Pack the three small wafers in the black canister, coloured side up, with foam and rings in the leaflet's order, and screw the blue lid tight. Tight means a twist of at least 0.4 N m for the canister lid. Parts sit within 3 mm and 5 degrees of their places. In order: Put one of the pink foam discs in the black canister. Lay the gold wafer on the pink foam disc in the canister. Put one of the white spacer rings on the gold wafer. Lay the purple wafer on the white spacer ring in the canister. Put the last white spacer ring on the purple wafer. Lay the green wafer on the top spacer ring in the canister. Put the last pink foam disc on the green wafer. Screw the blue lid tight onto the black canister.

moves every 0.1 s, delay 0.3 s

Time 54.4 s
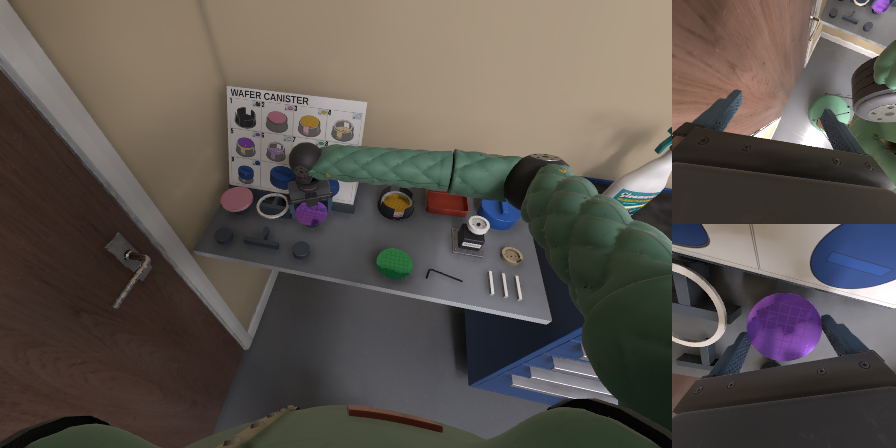C552 R487673400499600507597500522099e605600354 L390513215480586546598522501110e452427294 E498552

R506466497516500505500
R517470495518501507500
R531476494518503508500
R544484493516503509500
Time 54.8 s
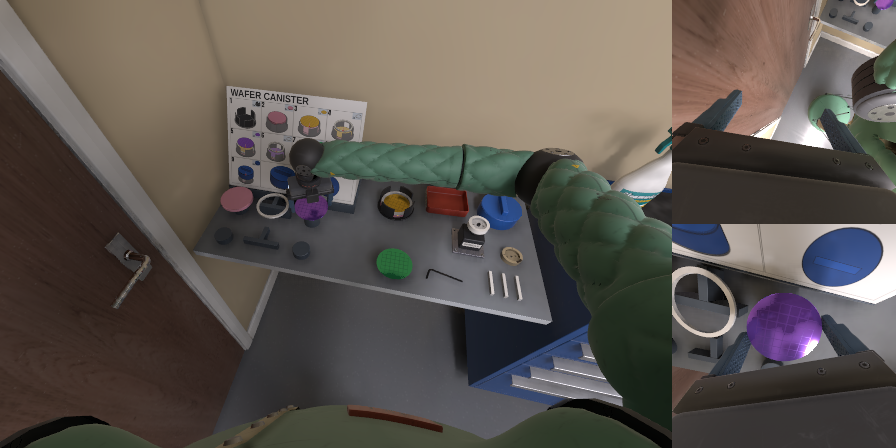C552 R488663399495597522597500522099e612596354 L390513215480586546598522501110e452427294 E498552

R553489494515504508500
R556493497511504506500
R557495502508505503500
R558497509504506500500
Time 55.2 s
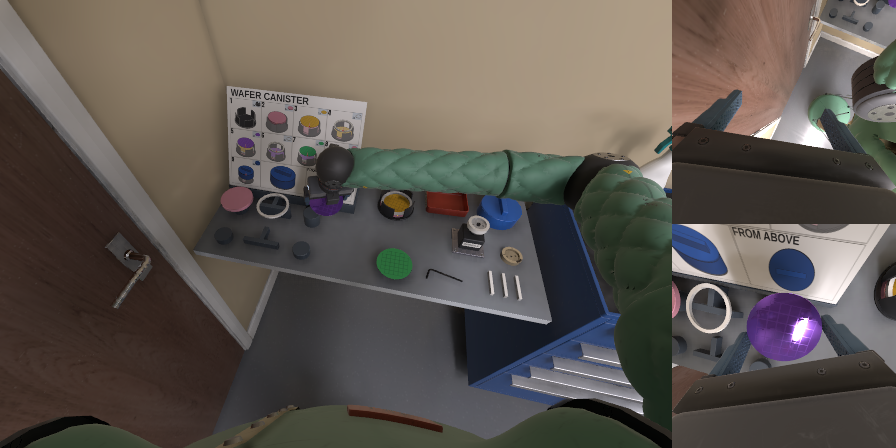C552 R504655397486588545598506519099e633594343 L390513215480586546598522501110e452427294 E498552

R556500513500506498500
R553502516493506496500
R551504519487505496500
R541505520483504496500
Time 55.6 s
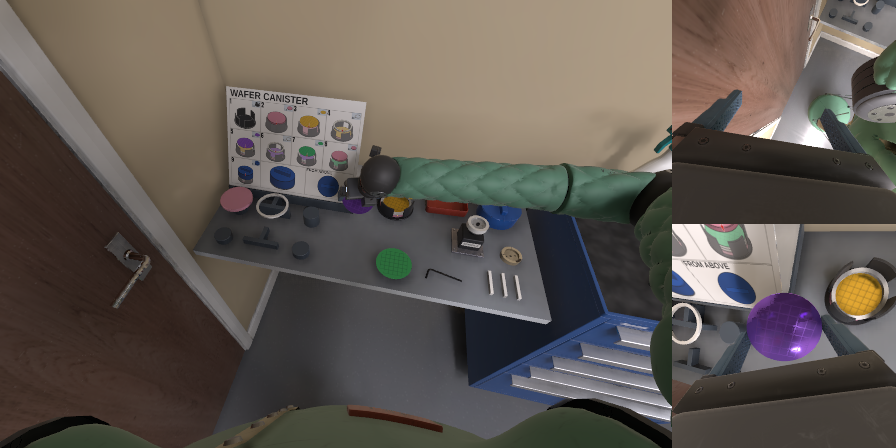C552 R527654400488585552599507512099e651591331 L389513215480586546598522501110e451428295 E498552

R534506519481504496500
R527505518481503496500
R524506517481503497500
R520513514483502497500
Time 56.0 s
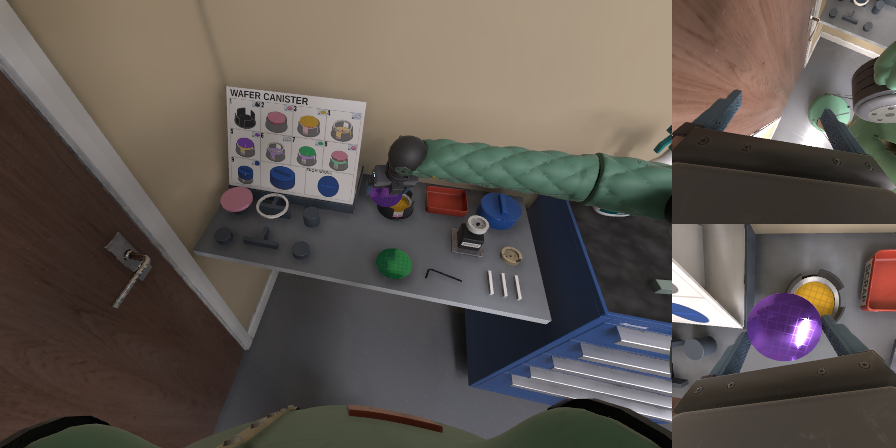C552 R547657409496596529600503503099e656584329 L389513215480586546598522501110e451428295 E498552

R516519511487502497500
R509522506493501498500
R503519501
R499511498500500500500
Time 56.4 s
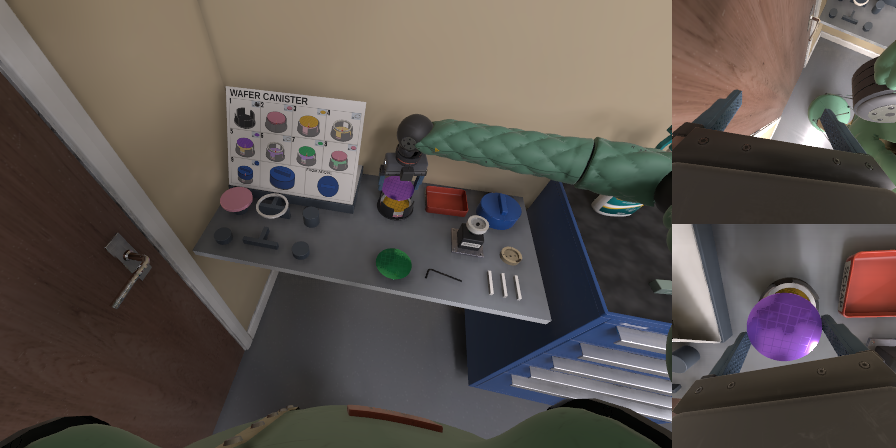C552 R555663414499600509600501500099e652583333 L389513215480586546598522501110e451427294 E498552

R499503498
hold
hold
hold
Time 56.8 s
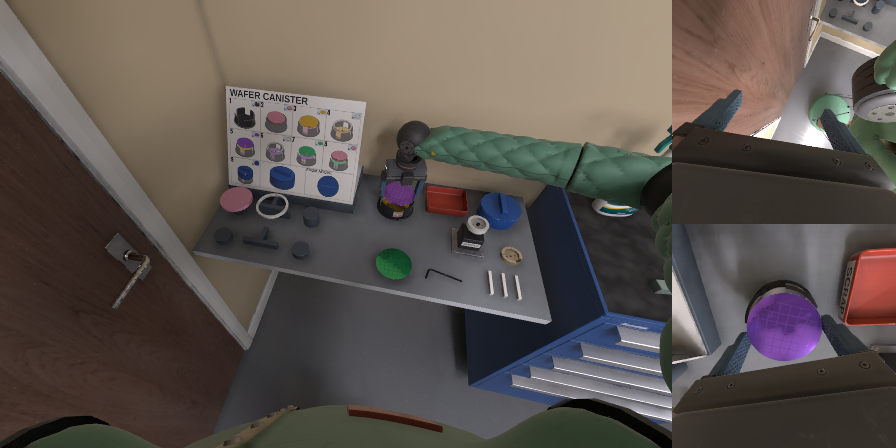C552 R555669415500600507600500500099e651586333 L389513215480586546598522501110e451427294 E498552

hold
R498499500
hold
R498498499
hold
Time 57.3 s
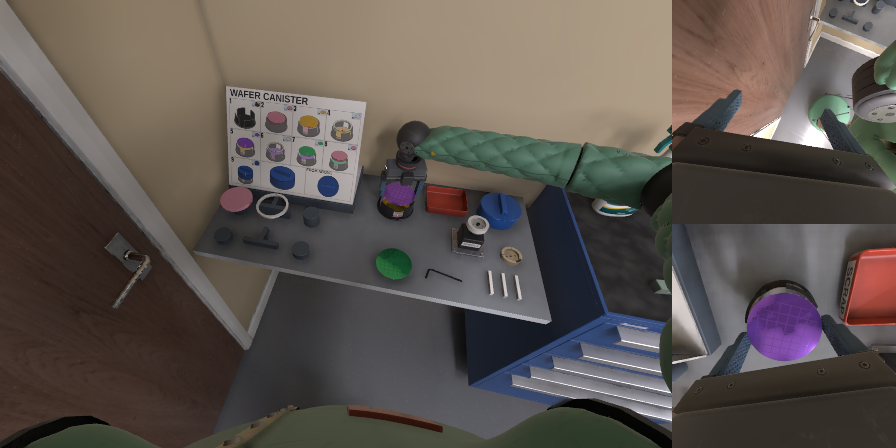C552 R556669415500600507600500500099e651586333 L389513215480586546598522501110e451427294 E498552

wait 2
R499501500
R499505500
R499508500
R499509499
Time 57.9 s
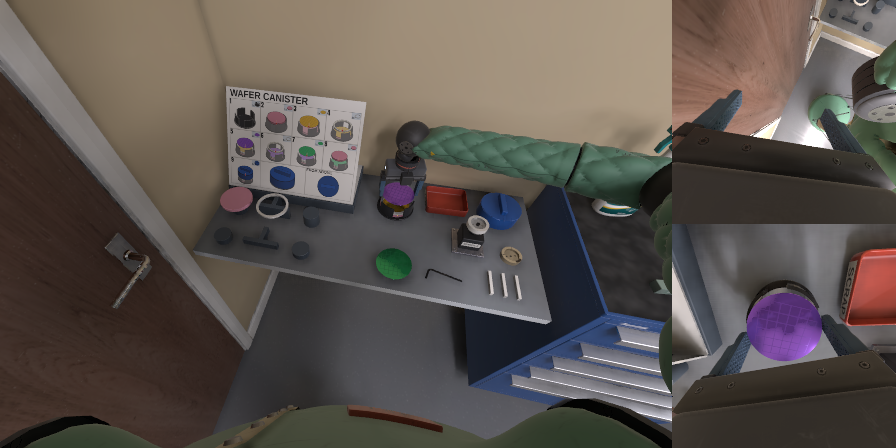C552 R555669415500600507600500500099e651586333 L389513215480586546598522501110e451427294 E498552

R499510499
R499510499
R499512499
R499512499
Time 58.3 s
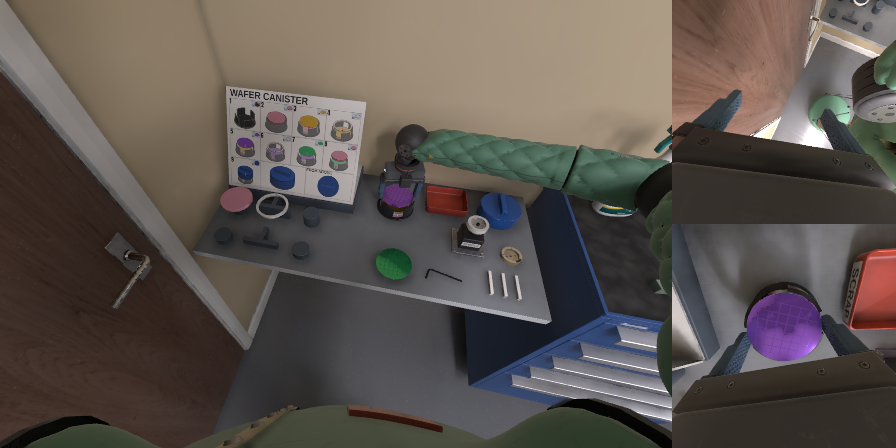C552 R555673415500600507600500500099e650588333 L389513215480586546598522501110e451427294 E498552

R499509499
hold
hold
hold
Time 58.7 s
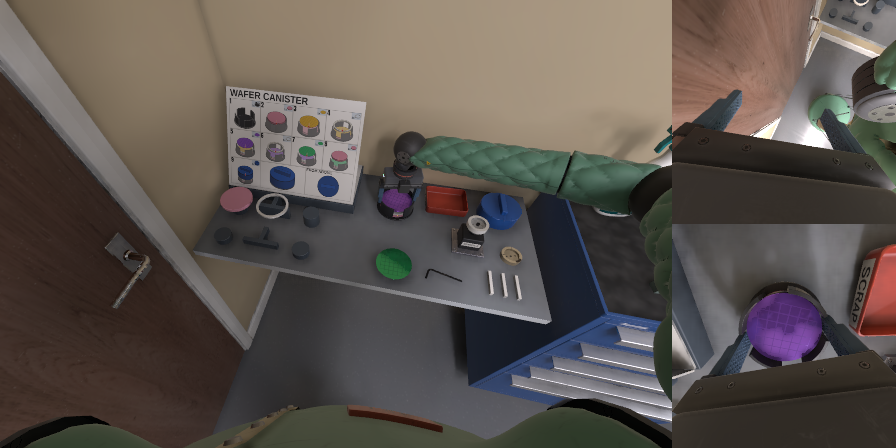C552 R555678415500600507600500500099e648590333 L389513215480586546598522501110e451427294 E498552

hold
hold
hold
R499499499500500500511
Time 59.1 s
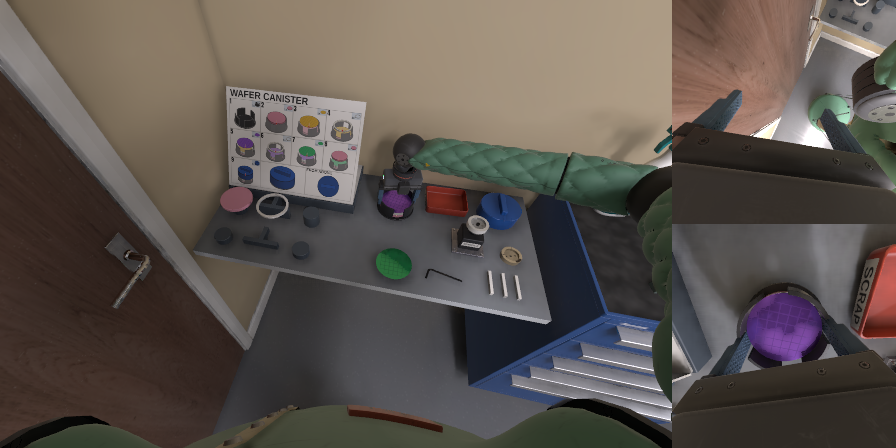C552 R555678415500600507600500500099e648590334 L389513215480586546598522501110e451428294 E498552

hold
hold
hold
hold
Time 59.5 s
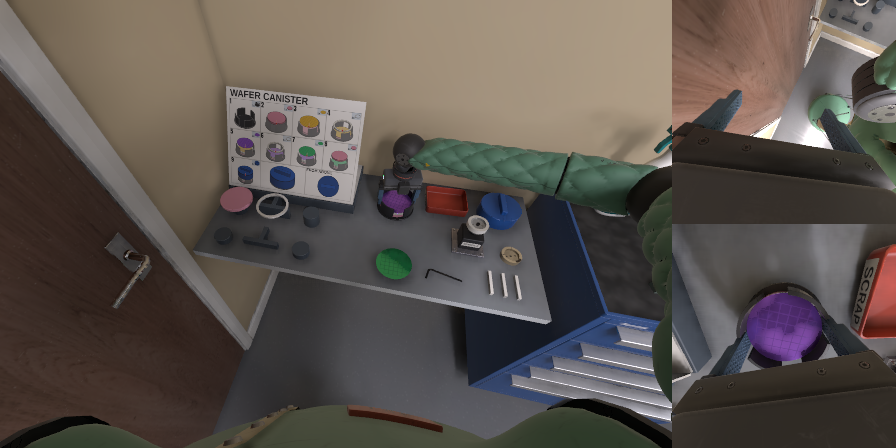C552 R555678415501600507600499500099e648590334 L389513215480586546598522501110e451428294 E498552

hold
hold
hold
R499494498
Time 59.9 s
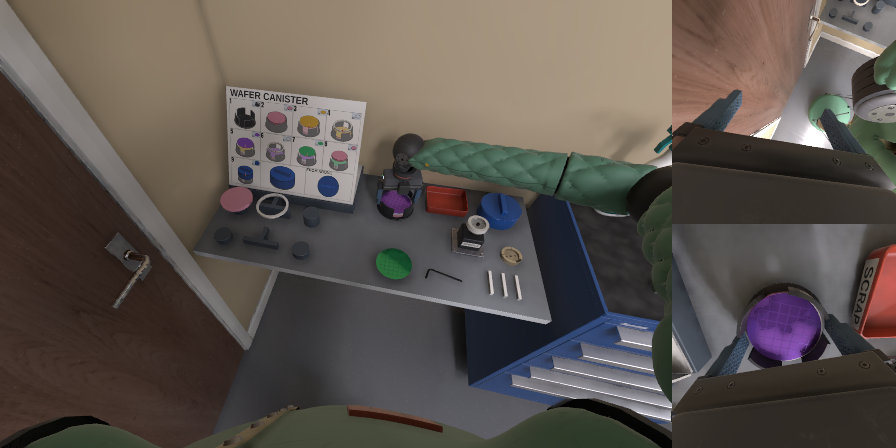C552 R555679415501600507600499500110e648590334 L389513215480586546598522501110e451428294 E498552

R499483499
R498470499501500500500
R496457497502500500500
R491452493505500501500
